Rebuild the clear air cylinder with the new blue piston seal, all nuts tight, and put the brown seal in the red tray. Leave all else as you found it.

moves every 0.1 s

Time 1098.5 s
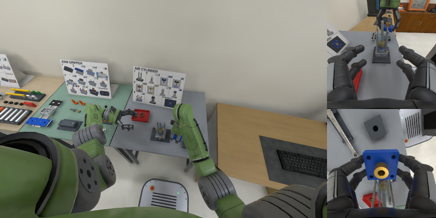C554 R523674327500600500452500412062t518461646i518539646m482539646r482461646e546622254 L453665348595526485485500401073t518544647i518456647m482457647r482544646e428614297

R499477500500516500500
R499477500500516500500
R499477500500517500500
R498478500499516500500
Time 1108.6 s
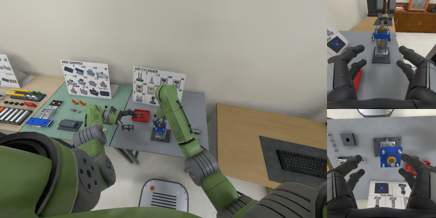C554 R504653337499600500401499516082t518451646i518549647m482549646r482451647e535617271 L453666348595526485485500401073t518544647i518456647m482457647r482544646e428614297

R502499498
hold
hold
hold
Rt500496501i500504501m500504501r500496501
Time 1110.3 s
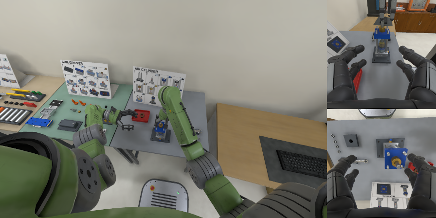C554 R509654334500600500401500515107t518439647i518562647m482561647r482438647e538617267 L454666348595526485485500401073t518544647i518456647m482457647r482544646e428614297

R524506487t500505500i500490500m500488500r500511500
R525506487t500505499i500490499m500488500r500511499
R525508486t500506499i500490499m500488498r500510499
R524509487t500507499i500489497m500488493r500511496
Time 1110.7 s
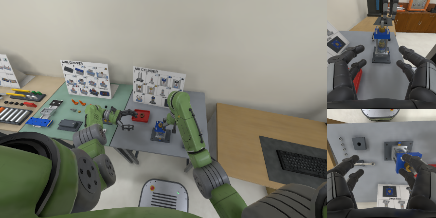C554 R518657329499600500401499516088t518446647i518550646m482547646r482450646e543620261 L453666348595526485485500401073t518544647i518456647m482457647r482544646e428614297

R524510488t500508500i500488492m500487488r500513491
R523512488t500508500i500487487m500487486r500514486
R522514488t500509496i500487487m500489490r500512488
R522515488t500509492i500489491m500490495r500511492
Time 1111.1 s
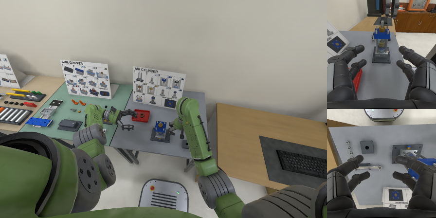C554 R526661325499600500401499515065t518454646i518536637m482532633r482466635e547624254 L453666348595526485485500401073t518544647i518456647m482457647r482544646e428614297

R522516489t500509489i500489496m500491499r500510497
R521516489t500512488i500490499m500489500r500510499
R521516489t500510492i500490500m500495500r500505500
R522516489t500508496i500495500m500495500r500505500
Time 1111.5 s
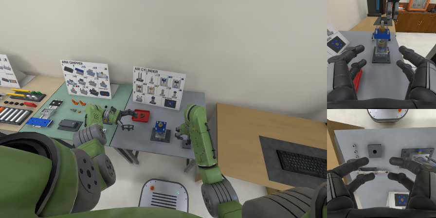C554 R536669321499600500401499515035t518470632i518521631m482520631r482478631e550628247 L453666348595526485485500401073t518544647i518456647m482457647r482544646e427614297

R522517489t500506499i500496500r500505500
R522517489t500505500r500504500
R521516489t500507500i500498500
R521515489t500506500
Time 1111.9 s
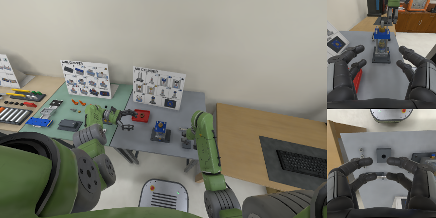C554 R545676317499600500401499515024t518477631i518518631m482517631r482483631e551631242 L453666348595526485485500401073t518544647i518456647m482457647r482544646e427614297

R521516489t500506500
R521516489t500504498i500493497m500493497r500507497
R521516490t500501500i500499500m500499500r500501500
R521516489i500501500m500501500r500499500
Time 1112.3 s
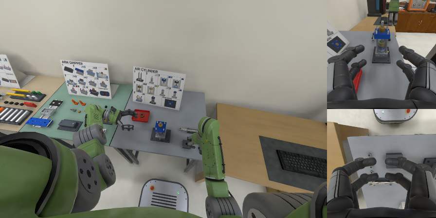C554 R552682313499600500401499515015t518483630i518514629m482514630r482486629e552633236 L453666348595526485485500401073t518544647i518456647m482457647r482544646e427614297

R520517489
R518518491i500502501r500498501
R515520494
R511523496
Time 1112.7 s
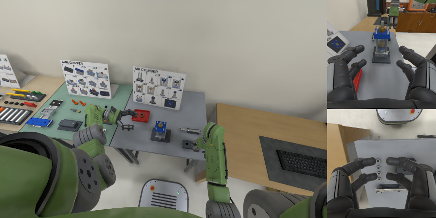C554 R560689309499600500401499515018t518482631i518517630m482517630r482483630e551635233 L453666348595526485485500401073t518544647i518456647m482457647r482544646e427614298

R508525497
R505523498
R503520498
R501514499
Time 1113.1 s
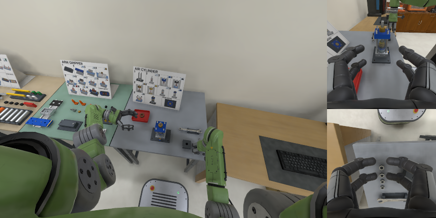C554 R562700308500600499401500515018t518482631i518517631m482517630r482483631e551637232 L453666348595526485485500401073t518544647i518456647m482457647r482544646e427614297

R501509499
hold
hold
hold
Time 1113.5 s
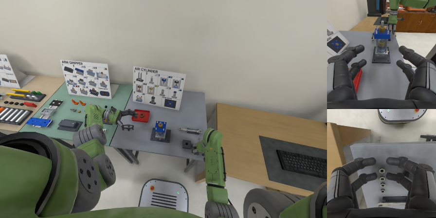C554 R563703309500600500401500516018t518482631i518517631m482517630r482483631e551638232 L453666348595526485485500401073t518544647i518456647m482457647r482544646e427614297

hold
R500503499500499500500e500506500
R499506499
R500507499
R501504500
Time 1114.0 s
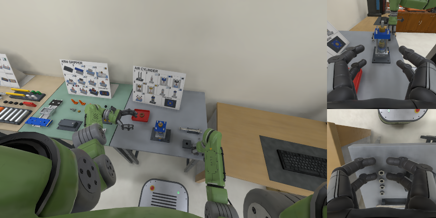C554 R562703308500600500401500515018t518482631i518517631m482517630r482483631e551638232 L453665348595526485485500401073t518544647i518456647m482457647r482544646e427613297

R501503499
R500502499
hold
hold
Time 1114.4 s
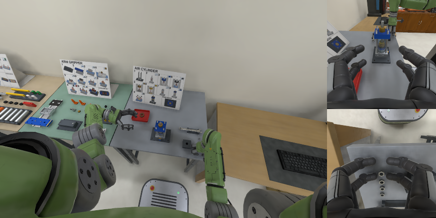C554 R562704309500600500401500515018t518482631i518517631m482517630r482483631e551639232 L453665348595526485485500401073t518544647i518456647m482457647r482544646e427613297

hold
R501500498t500506499i500495500m500495500r500505500
R501501498
R501501499i500495500r500505500
Rt500503500i500495500m500495500r500505500
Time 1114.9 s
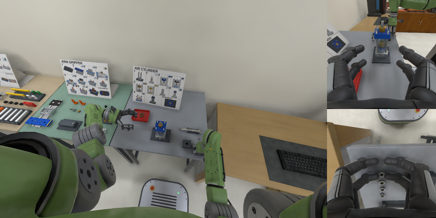C554 R562705308500600500401500515008t518488630i518513631m482513630r482487631e551639232 L453665348595526485485500401073t518544647i518456647m482457647r482544646e427613297

Rt500503500i500495500m500495500r500505500
Ri500495500m500501500r500500499
Rt500503500i500495500m500501499r500500499
Rt500504500i500496500
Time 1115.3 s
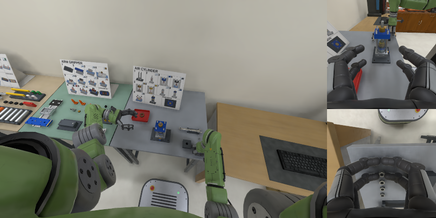C554 R563705309500600500401500515000t518492630i518506631m482513630r482488631e551639232 L453665348595526485485500401073t518544647i518456647m482457647r482544646e427613297

hold
Rt500504500
Rt500502498i500494496m500495498r500506497
hold
Rt500502498i500492496m500494498r500506498
R500498499t500503498r500506498
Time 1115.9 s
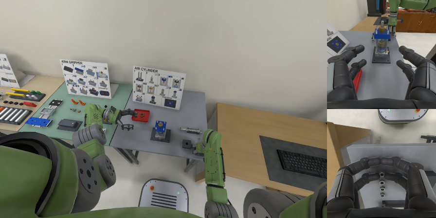C554 R562705309500600500401500515000t518493630i518505631m482513630r482489630e551639232 L453665348595526485485500401073t518544647i518456647m482457647r482544646e427613297

R500495499i500493496m500493497r500507497
R501492499t500504497i500492495m500492496r500508496
R501491499t500505497m500491496
R500494499i500491494m500491495r500509495
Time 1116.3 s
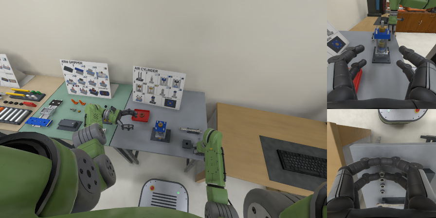C554 R563702308500600500401500515000t518493630i518504631m482512631r482489631e551638232 L453665348595526485485500401073t518544647i518456647m482457647r482544646e427613297

R500497499t500506497i500490494m500490495r500510494
Rt500506496i500489493m500489494r500511494
Rt500507496m500488493r500512493
Ri500488493r500513493
R500496499t500508495i500487492m500487492r500513492
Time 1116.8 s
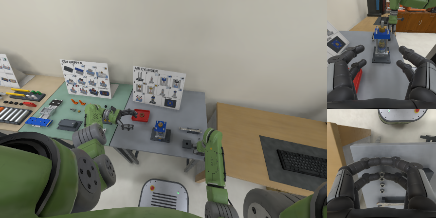C554 R562701308500600500401500515000t518493630i518504631m482512631r482489631e551638232 L453665348595526485485500401073t518544647i518456647m482457647r482544646e427613297

R499491499i500486491m500486492r500514492
R497482499t500509494i500486490m500485491r500515491
R493475500500501500500i500485490m500484491r500516490
R487471501i500484489m500484490
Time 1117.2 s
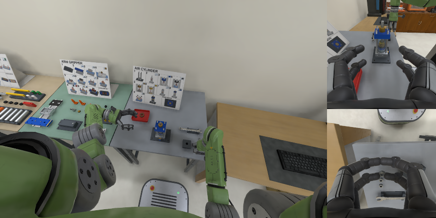C554 R561695308500600500401500515000t518493630i518504631m482512631r482489631e551637232 L453665348595526485485500401073t518544647i518456647m482457647r482544646e427613297

R481472502500502500500t500510493i500484488m500483489r500517489
R477473503t500511493i500483488m500482489r500518489
R474474503500502500500t500511492i500482487m500481488r500519488
R473475503500503501500t500512492i500482486r500519487
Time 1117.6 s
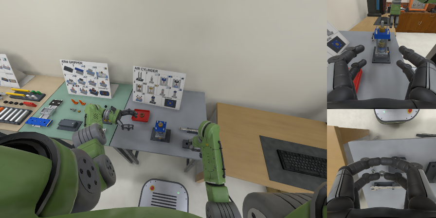C554 R553685310501600500401500517000t518493630i518504631m482512631r482489631e552635234 L453665348595526485485500401073t518544647i518456647m482457647r482544646e427613297

R472475503500503501500i500481485m500480486r500520486
R472475503499502501500t500512491i500480485m500479486r500521486
R472475503499502500500t500513490i500480484r500521485
R471477503500503500500i500479483m500478485r500522484
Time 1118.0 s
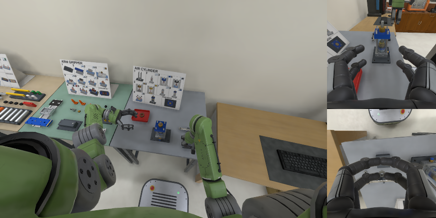C554 R540673312501600500402501521000t518493630i518504630m482512631r482489631e551632238 L453665348595526485485500401073t518544647i518456647m482457647r482544646e427613297

R470478504500503501500t500514490m500477484r500523484
R469482504500503501500i500479483r500523483
R467485505500503501500t500514490i500478482m500476483r500524482
R465488506500503501500t500514489m500475482
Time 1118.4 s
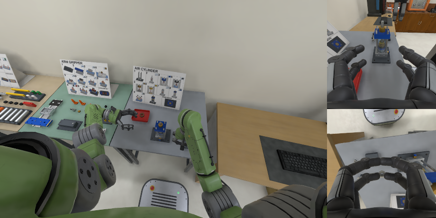C554 R526666314501600500403501526000t518494629i518504630m482512631r482489631e549628244 L453665348595526485485500401073t518544647i518456647m482457647r482544646e428613297

R464488507500503501500t500515489i500477481r500525481
R465489507500504501500i500476480m500474481r500526480
R465489507500504501500t500516488m500474480
R466489506500503501500i500475479m500473480r500527479
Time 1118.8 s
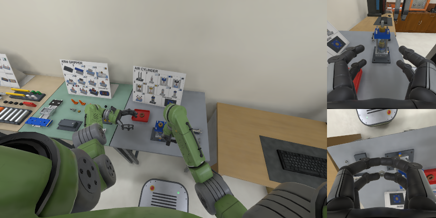C554 R511661317500600500405500531000t519494629i518504630m482512631r482489631e544626253 L453665348595526485485500401073t518544647i518456647m482457647r482544646e428613297

R466489507500503500500t500516487i500475478m500473479r500527478
R468491510500504501500t500517487i500474477m500472478r500528477
R470494514501504501500
R473498519501504501500t500518486i500473476m500471477r500529476
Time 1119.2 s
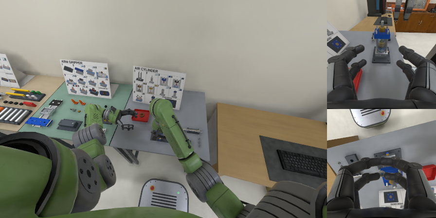C554 R498658322501600500407501536000t519494629i518504630m482512631r482489631e536623261 L453665348595526485485500401073t518544647i518456647m482457647r482544646e428613297

R476502521500503501500i500473475m500470476r500530475
R482507519500503501500t500518485i500472474m500470475
R488510514501502501500t500519485r500530474
R495511508
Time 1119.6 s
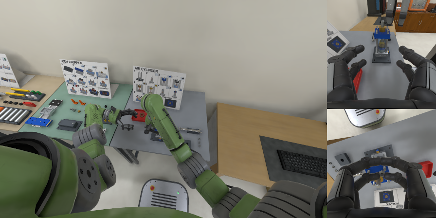C554 R490660329501600499408501539000t519494629i518504630m482512631r482489631e530624270 L454665348595526485485500401073t518544647i518456647m482457647r482544646e428613297

R499509502
R501505499
hold
hold
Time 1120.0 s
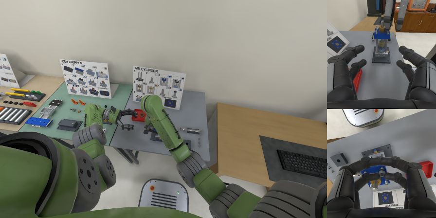C554 R488663331500600500408500540000t519495629i518504630m482512631r482489631e529626270 L454665348595526485485500401073t518544647i518456647m482457647r482544646e428613297

hold
R502500500
R502501501
hold
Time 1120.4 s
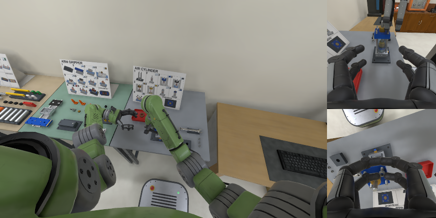C554 R489664331500600500408500540000t519495629i518504630m482512631r482489631e529626270 L454665348595526485485500401073t518544647i518456647m482457647r482544646e428613297

R501501499500501500500e500497500
R501501499
R501502499
R501502499
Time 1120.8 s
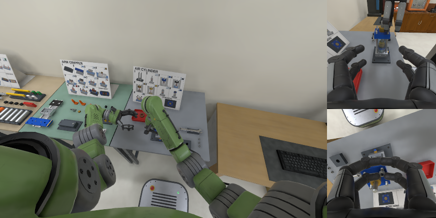C554 R489665331500600500409500540000t519495629i518504630m482512631r482489631e529626270 L454666348595526485485500401073t518544647i518456647m482457647r482544646e428614297

R501502499
hold
R502502499
R501501500
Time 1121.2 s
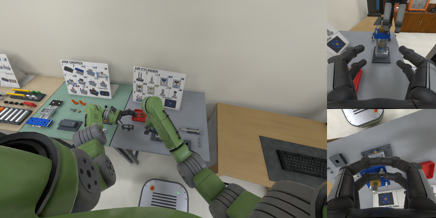C554 R489666331500600500408500540000t519495629i518504630m482513631r482489631e530627270 L454666348595526485485500401073t518544647i518456647m482457647r482544646e428614297

hold
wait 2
R501500499
R501501499
R502502499
